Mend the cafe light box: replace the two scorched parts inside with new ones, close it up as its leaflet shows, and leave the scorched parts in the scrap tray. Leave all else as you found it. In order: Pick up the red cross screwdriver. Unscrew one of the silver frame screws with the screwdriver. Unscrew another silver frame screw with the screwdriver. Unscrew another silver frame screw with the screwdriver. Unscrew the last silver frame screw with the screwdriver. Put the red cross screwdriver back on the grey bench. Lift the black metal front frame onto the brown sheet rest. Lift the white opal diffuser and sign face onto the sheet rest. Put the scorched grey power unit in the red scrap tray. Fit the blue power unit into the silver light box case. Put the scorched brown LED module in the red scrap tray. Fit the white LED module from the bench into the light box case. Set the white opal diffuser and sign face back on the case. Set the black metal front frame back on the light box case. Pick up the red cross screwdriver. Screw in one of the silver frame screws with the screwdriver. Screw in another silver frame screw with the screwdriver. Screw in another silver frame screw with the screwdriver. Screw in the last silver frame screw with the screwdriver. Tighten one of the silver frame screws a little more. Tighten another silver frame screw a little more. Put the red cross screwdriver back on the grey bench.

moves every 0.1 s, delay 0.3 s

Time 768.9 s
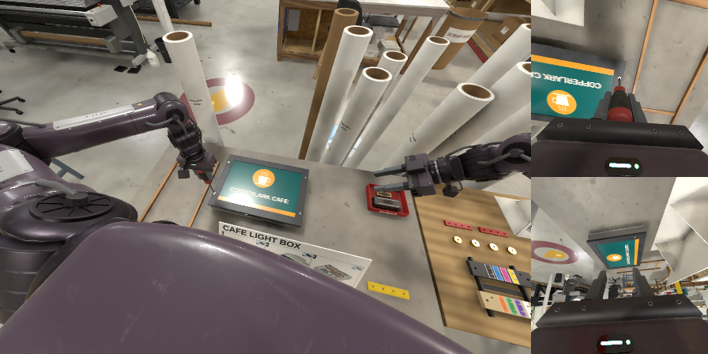C558 R585620323432571522469499405047e626557233 L443644342499600500405499533029e386559299 E523557

L500502500501551500500
L501502500501552500500
L501502500501552499500
L500502500501552499500
L501502500501552499500
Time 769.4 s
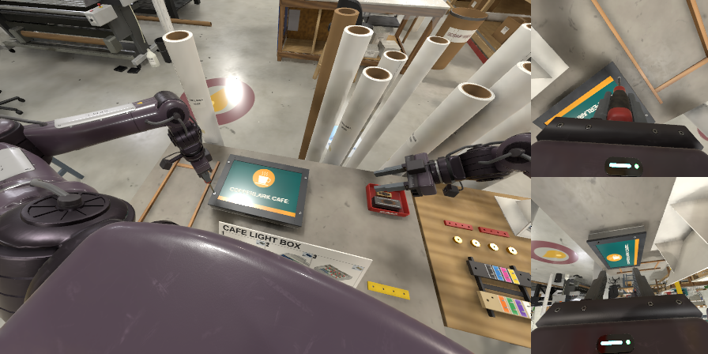C558 R585619323433571522469499405047e626557233 L443644342499600500459500591029e387558300 E523557

L501502500501552499500
L501502499501552499500
L501502499501552499500
L501502499501552499500
L501502499500552499500
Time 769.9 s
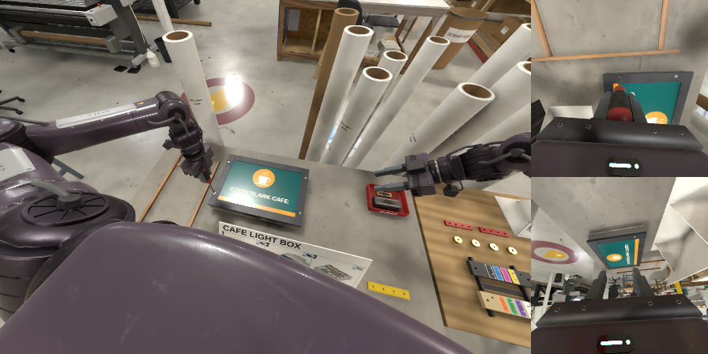C558 R585619323433571522469499405047e626557233 L443644342499600499553501585029e387559300 E523557

L501502499500552499500
L501502498500552499500
L501502498500552499500
L500502498500552499500
L500502498500552499500
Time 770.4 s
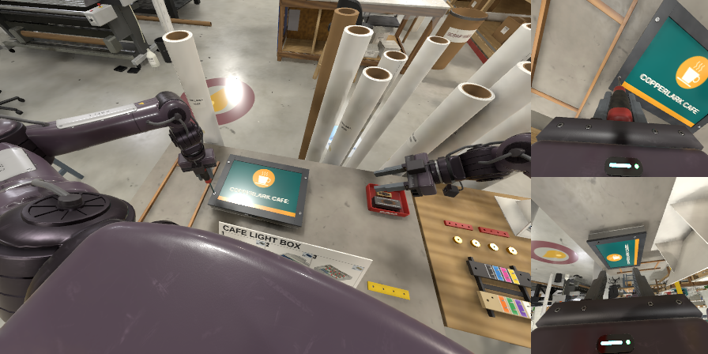C558 R585619323433571522469499405047e626557232 L443644342499600500600501493029e387559300 E523557

L500502497500552499500
L500502498500552499500e500497501
L500502498499551499500
L500502498499548499500
L500502498500543499500
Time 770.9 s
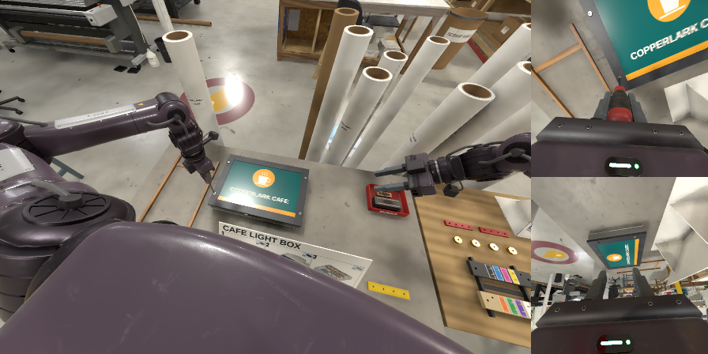C558 R585619323433571522469499405047e626557232 L443644342499600501558501419029e386557299 E523557

L500502498500535499500
L500502499500528500500
L500502499499521500500
L500502499499513500500
L500502498500507500500
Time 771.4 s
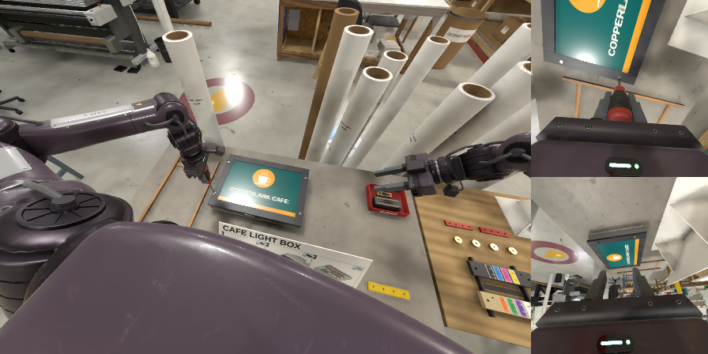C558 R585619323433571522469499405047e626557232 L443644341499600501479500402029e386557299 E523557

hold
L499502498500500499500
hold
hold
L500499498
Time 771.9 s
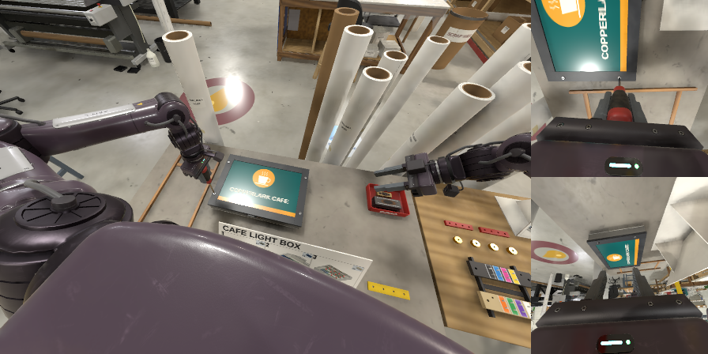C558 R585619323432571522469499405047e626557232 L443644341499600500467500406029e386557299 E523557

L500495498
L500491499
L500489499
L500493498500496500500
L500497498500490500500
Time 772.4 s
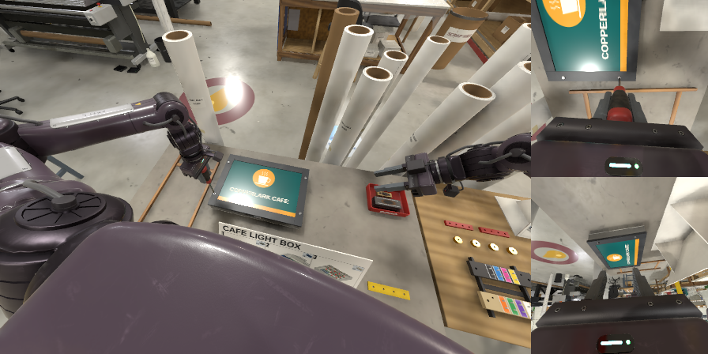C558 R585619323433571522469499405047e626557232 L443643341500600500467500406029e386556298 E523557

L500499499500483500500
L500500499500477500500
L500500499500469500500
L500499499500461500500
L500499499500455500500
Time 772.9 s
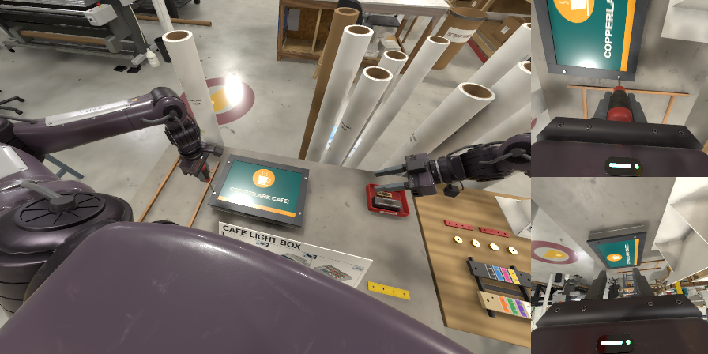C558 R585619323433571522469499405047e626557232 L443641341500600500491500400029e386556298 E523557

L501499499501451500500
L501499499501449500500
L501499499500449500500
L500499499500449500500
L500499499500449500500
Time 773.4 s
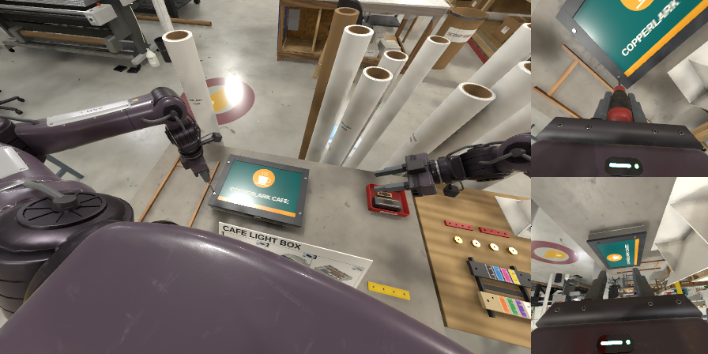C558 R585619323433571522469499405047e626557232 L443641341500600500562500422029e386557298 E523557

L500499499500449500500
L500499499500448500500
L500499499500448500500
L500500499500449500500e502499503
L500500499500449500500
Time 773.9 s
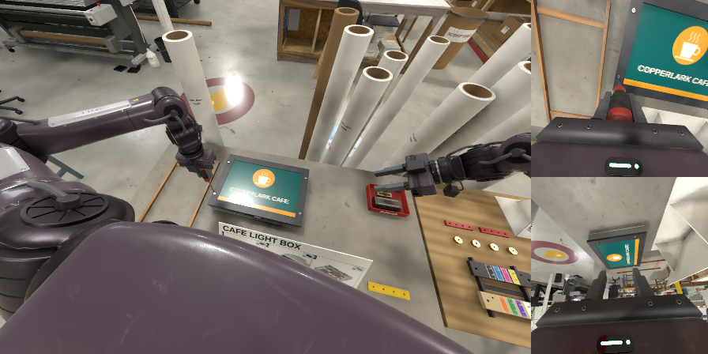C558 R585619323433571522469499405047e626557232 L443641342500600500600500508029e386557298 E523557

L500499500501449500500
L499499499500449500500
L499499499500449500500
L499499499500449500500
L499499499500449500500
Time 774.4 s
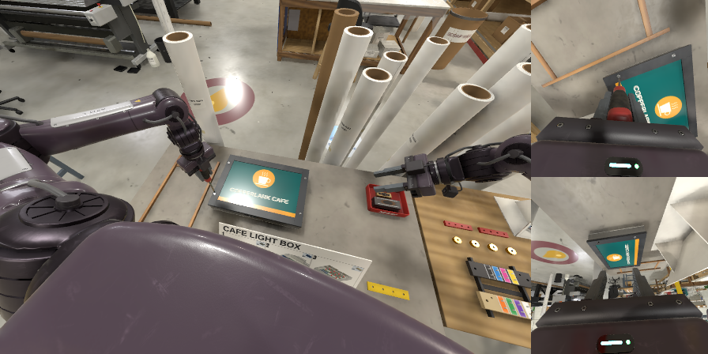C558 R585620323433571522469499405047e626557232 L443642342500600500549500587029e386557299 E523557

L499499498500448500500
L500499498500448500500
L500499498500449500500
L499499498500449500500
L499499498500453500500
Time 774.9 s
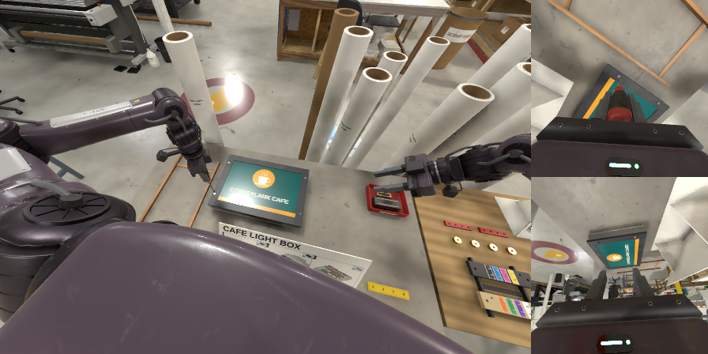C558 R585620323433571522469499405047e626557232 L443642342500600500455500589029e386558298 E523557

L499499498500458500500
L500499499501465500500
L500499499501473500500
L500499498500481500500
L499499498500487500500
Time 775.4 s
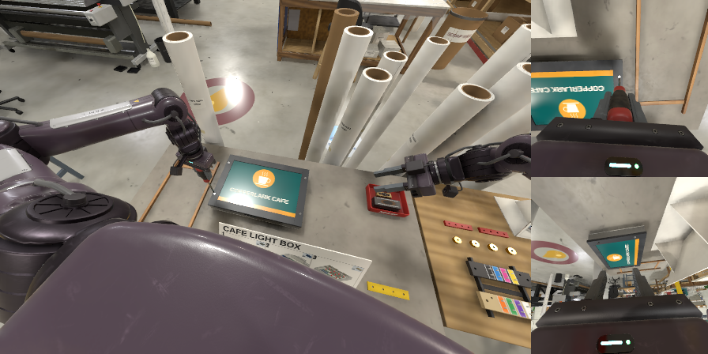C558 R585620323433571522469499405047e626557232 L443642341499600500401499516029e386558298 E523557

hold
hold
L500499499500500499500
hold
L500499498500500500500
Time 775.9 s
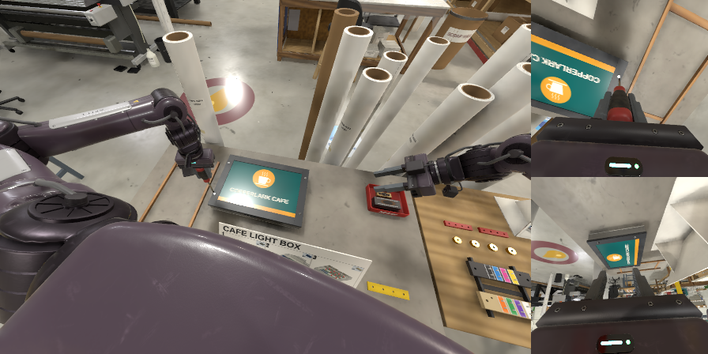C558 R585620323433571522469499405047e626557232 L442642341499600500400499495029e386558298 E523557

hold
hold
L501501498
L501502498
L500503498
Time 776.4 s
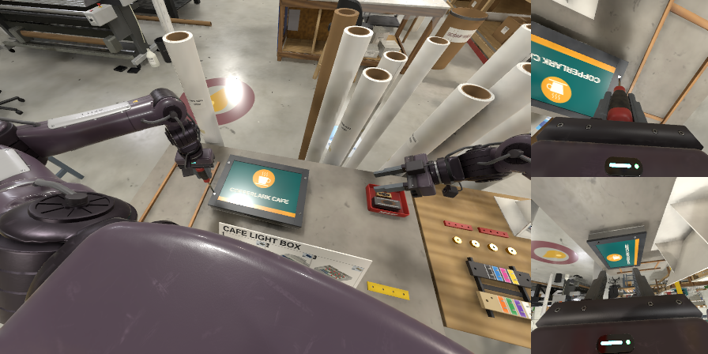C558 R585620323433571522469499405047e626557232 L443642341500600500400500495029e386558298 E523557

L499504498
L500505498
L500505499
L500504499
L500504498500502500500
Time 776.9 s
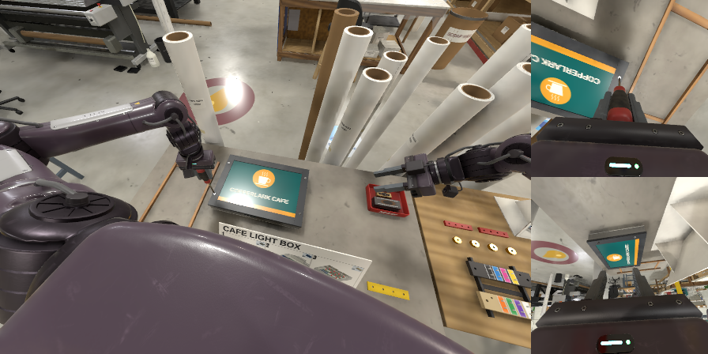C558 R585620323433571522469499405047e626557232 L443644341500600500400500495029e386558298 E523557

L500504498500511500500
L499504499500522500500
L499504500499535500500
L499504501499546500500
L499503501500551499500
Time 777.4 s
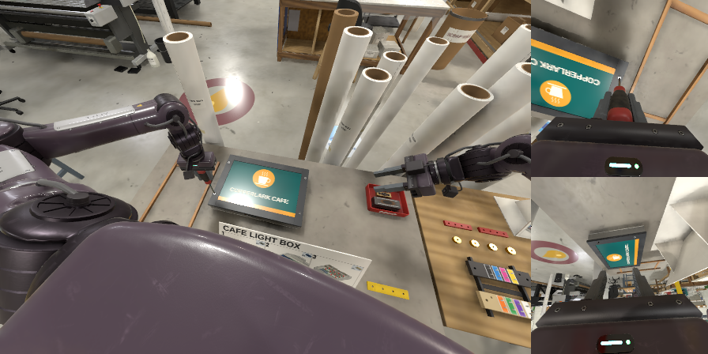C558 R585620323432570522469499405047e626557233 L443645342499600501400499507029e386559299 E523557

L500503500501550499500e501498502
L500503500501541500500
L501503500501529500500
L500503500501516499500
hold
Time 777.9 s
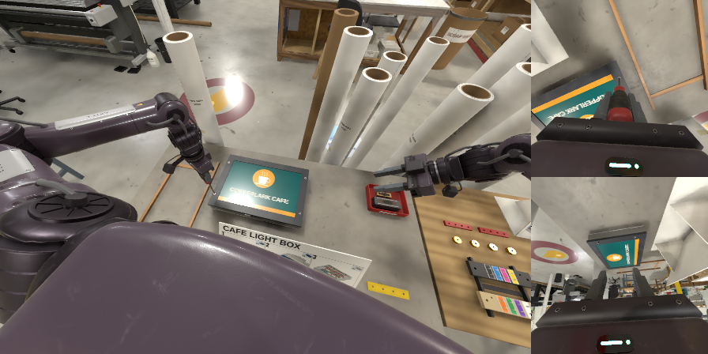C558 R585620323433571522469499405047e626557233 L443645342500600500445500583029e387558300 E523557

hold
hold
L501503500501522500500
L501503500501543500500
L501503500501551499500
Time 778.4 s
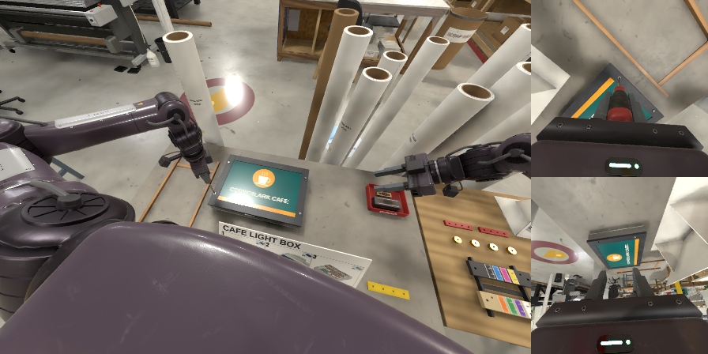C558 R585620323432571522469499405047e626557233 L443645342500600500457500590029e386558300 E523557

L500503500501548499500
L500503499501530499500
L500503499501511499500
hold
hold
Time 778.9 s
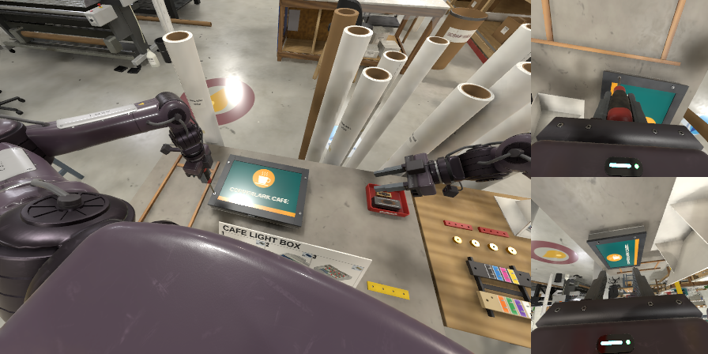C558 R585620323432571522469499405047e626557233 L443645342499600500529501596029e387559300 E523557

L501503500500522499500
L501503500500544499500
L501502499501551499500
L501502498501548499500
L501502499501530499500
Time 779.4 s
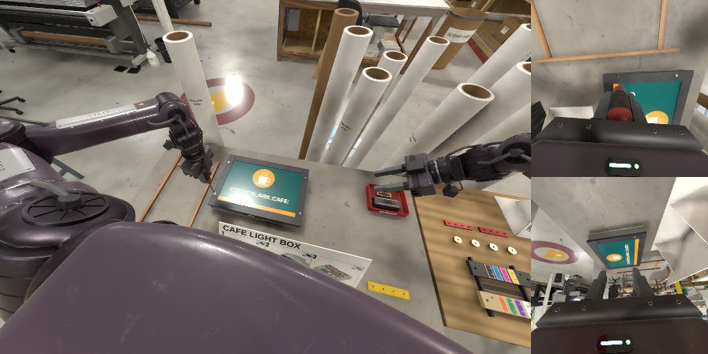C558 R585620323432571522469499405047e626557233 L443645342499600499554501584029e387559300 E523557

L501502499500511499500
hold
hold
L501502499500521499500
L501502498500543499500
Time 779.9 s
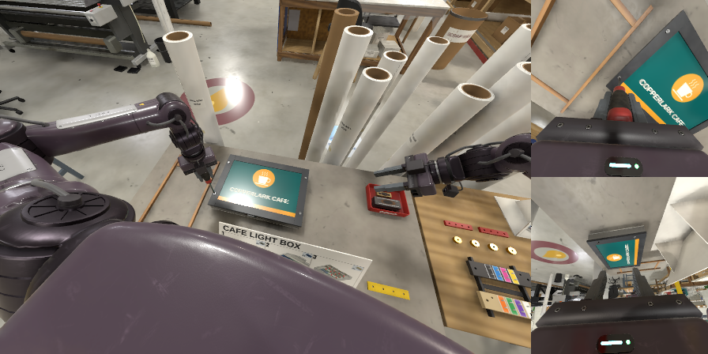C558 R585620323433571522469499405047e626557233 L443645342499600500590501543029e387559300 E523557

L501502498500551498500
L501502498500549498500
L501502498500530499500
L501502499500511499500
L501502499
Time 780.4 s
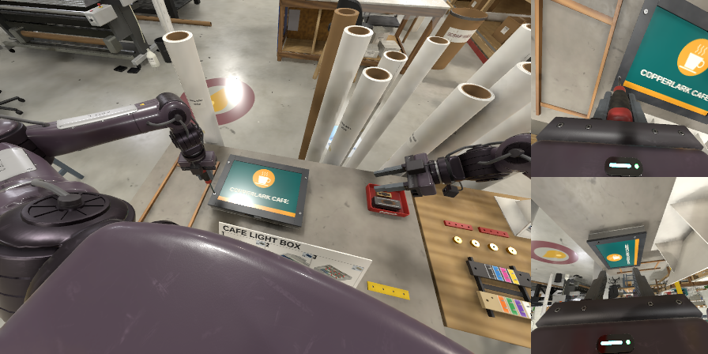C558 R585620323433571522469499405047e626557232 L443645342499600500599501485029e387558299 E523557

hold
L501502499500503499500
L501502498500522499500
L501502498500541499500
L500502498500550499500
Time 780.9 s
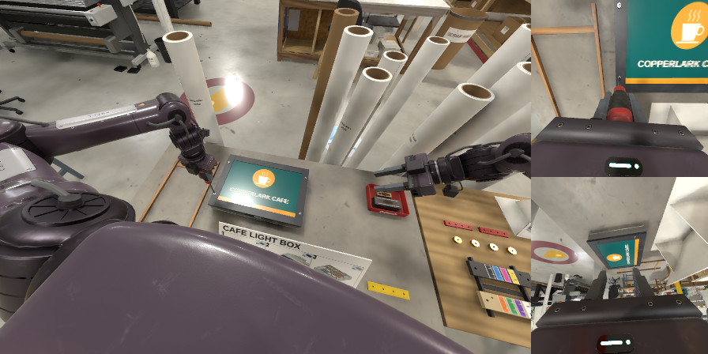C558 R585620323433571522469499405047e626557232 L443645342499600500594501466029e387559300 E523557

L500502498499548499500
L500502498499530499500
L500502498500511499500
hold
hold
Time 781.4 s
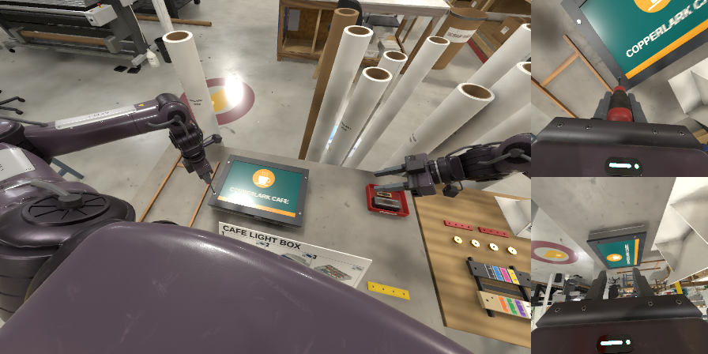C558 R585620323433571522469499405047e626557232 L443645342499600500545501411029e386558299 E523557

L500502498499522499500
L500502498499544499500
L500502498499551499500
L500502498499548499500
L500502498500530499500
